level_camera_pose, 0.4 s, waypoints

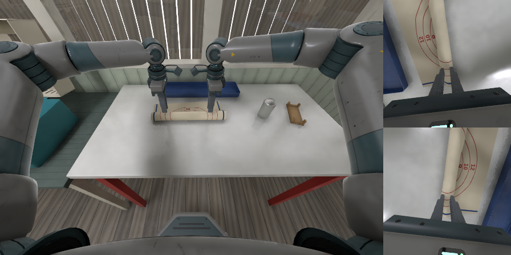R 93 420 494, 0 100 0, -2 0 100, 18. L -134 419 491, 0 100 1, 1 1 -100, 18. Base. Head 0 49. Camera 1334, 0 75 66, 100 0 0
R523605374500600500498500600018 L466605373500600501501501400018 B500500500 E500500

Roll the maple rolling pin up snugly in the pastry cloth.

R523608368500600500499500600018 L466607367500600500502500400018
